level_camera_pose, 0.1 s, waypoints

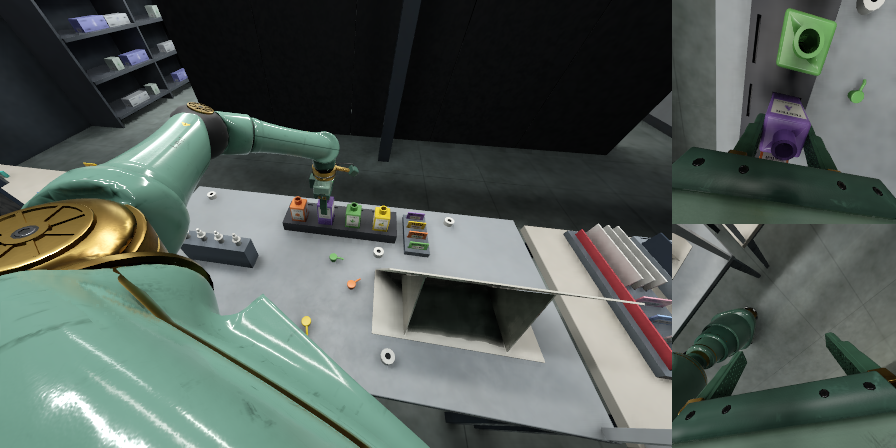R 549 195 -329, 0 100 0, 77 0 -63, 110. L -34 521 542, -1 100 0, -16 0 -99, 50. Base. Head 39 49. Camera 634, 0 75 66, 100 0 0
R637549168500600500577500437110 L491630385499600500484500401050 B500500500 E500500

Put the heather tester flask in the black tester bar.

L492635385499600499484499401040 E495499
